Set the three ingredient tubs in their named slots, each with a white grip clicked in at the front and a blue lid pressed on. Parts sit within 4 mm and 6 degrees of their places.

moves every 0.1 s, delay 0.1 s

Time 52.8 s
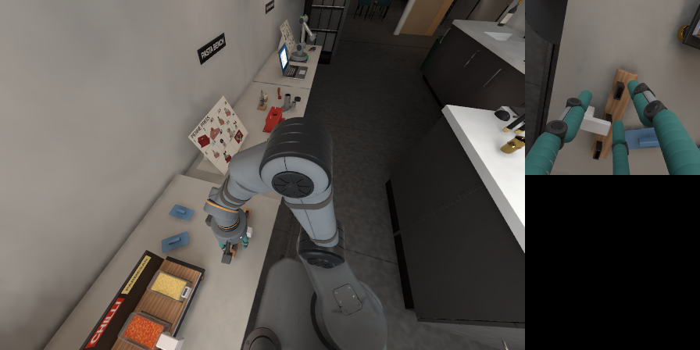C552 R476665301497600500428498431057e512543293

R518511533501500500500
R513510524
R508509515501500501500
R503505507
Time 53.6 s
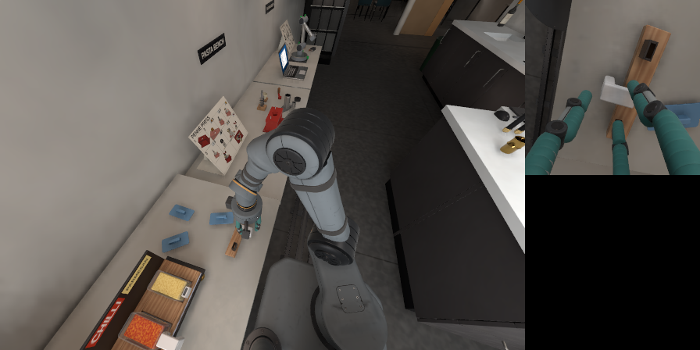C552 R485672318496600500428497431057e515547304

R499508498
R499516497
R499520498
R499520500
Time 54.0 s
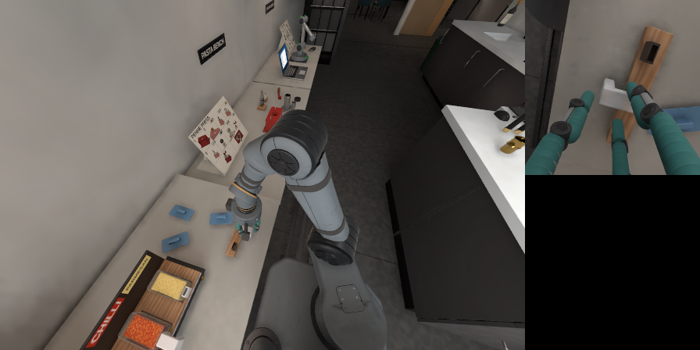C552 R484675317496600500428498431051e511549305

R499515500
R499510500500500500472
R500505500
R500502500
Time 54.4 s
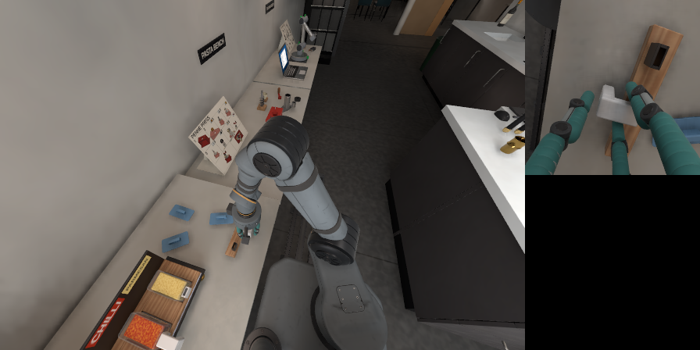C552 R484682317496600500428498431049e506553307

hold
hold
hold
hold
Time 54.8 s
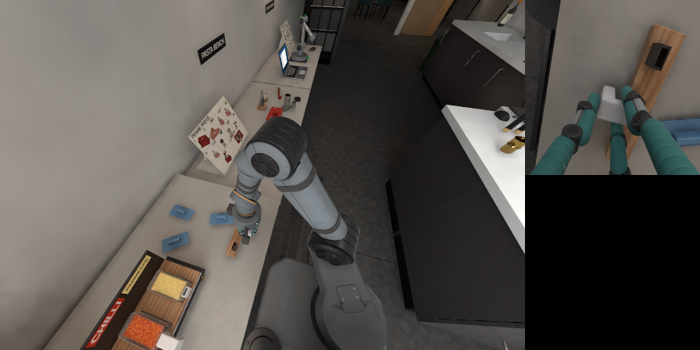C552 R484683317496600500428498431033e506553308

hold
R499500500
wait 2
R499496500
R499490500
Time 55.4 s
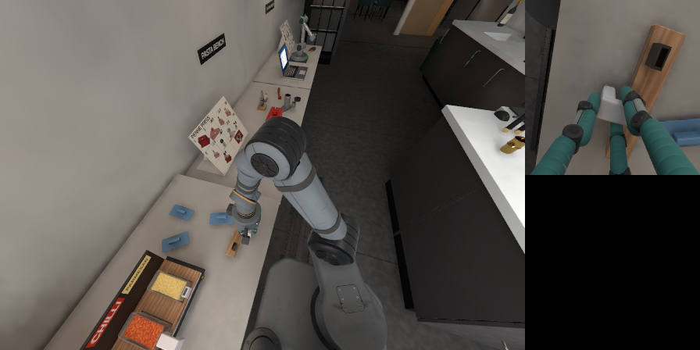C552 R484683317497600500428498431033e505553308

R499483500
R498478498
R492477487
R485479474
